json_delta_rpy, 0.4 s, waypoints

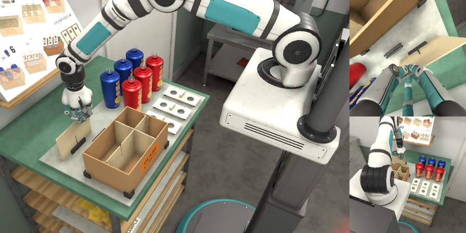R 678 190 134, -1 0 -100, 100 0 -1, 4, tips 0 -6 146, 8 -2 148, 6 10 145, -6 10 145, -8 -2 147. Base. Camera 42 810 967, 28 -67 -69, -89 -44 6

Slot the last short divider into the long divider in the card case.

{"arm": {"position": {"x": -9.6, "y": 3.0, "z": 112.8}, "rotation": {"roll": -1.1, "pitch": 0.5, "yaw": 25.6}, "grip": 0.21, "thumb": {"thumb_x": 0.0, "thumb_y": 27.8, "thumb_z": -22.9}, "index": {"index_x": -39.0, "index_y": 12.0, "index_z": -41.0}, "middle": {"middle_x": -21.6, "middle_y": -32.6, "middle_z": -34.7}, "ring": {"ring_x": 21.0, "ring_y": -31.6, "ring_z": -34.0}, "little": {"little_x": 38.0, "little_y": 11.1, "little_z": -39.0}}}
